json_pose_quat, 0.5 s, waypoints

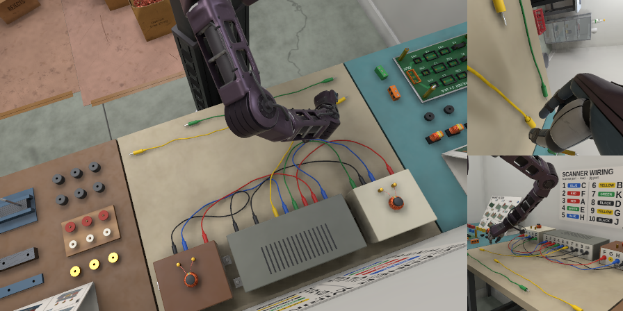R 385 23 57, 29 55 -78, -88 47 1, 8, tips 13 25 104, 13 53 105, 6 37 63, -9 34 55, -18 33 50. Base. Camera 544 -514 965, -28 23 -93, 72 69 -5
{"arm": {"position": [0.385, 0.023, 0.057], "rotation": [0.281, -0.487, 0.809, 0.174], "gripper": 0.008, "thumb": [0.013, 0.025, 0.104], "index": [0.013, 0.053, 0.105], "middle": [0.006, 0.037, 0.063], "ring": [-0.009, 0.034, 0.055], "little": [-0.018, 0.033, 0.050]}, "base": [0.000, 0.000, 0.000]}

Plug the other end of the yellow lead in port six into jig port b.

{"arm": {"position": [0.381, 0.082, 0.029], "rotation": [0.258, -0.575, 0.750, 0.199], "index": [0.013, 0.054, 0.106], "middle": [0.005, 0.037, 0.063], "little": [-0.017, 0.033, 0.049]}}
